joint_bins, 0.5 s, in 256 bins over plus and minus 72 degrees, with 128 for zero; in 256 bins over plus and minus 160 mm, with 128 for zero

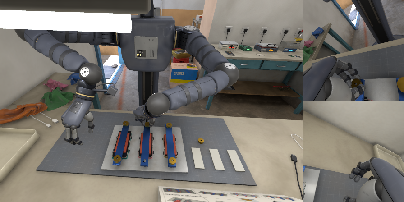R joints 106 39 -117 108 58 -74 101, 574 -188 123, 0 0 -100, 92 -40 0, 38, tips 15 20 124, 23 73 125, 7 73 125, -10 40 66, -22 39 60. L joints 78 22 -89 83 117 -84 -92, 445 28 62, 0 -1 -100, 86 51 -1, 8, tips 28 -37 122, 26 -64 126, 3 -56 123, -10 -43 56, -22 -42 51. Torso joints 654. Base. Camera 899 58 533, -80 -2 -60, -4 100 2

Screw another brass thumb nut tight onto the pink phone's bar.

128 128 128 128 128 128 128 101 128 128 128 128 128 128 128 128 128 128 128 128 128 128 128 127 133 129 133 127 136 139 37 134 153 140 134 106 136 126 116 133 128 128 128 128 128 128 128 128 128 128
